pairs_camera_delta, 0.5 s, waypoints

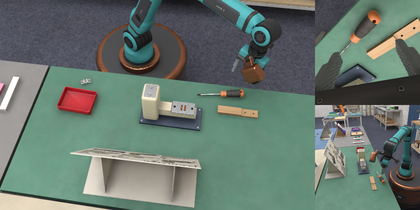R 357 -124 1458, -18 62 77, 78 57 -27, 85. Camera 1295, -2 -55 -83

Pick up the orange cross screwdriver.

position x=-1 y=+19 z=+22 rotation rx=-7.7 ry=+1.3 rz=+23.1 grip=-9
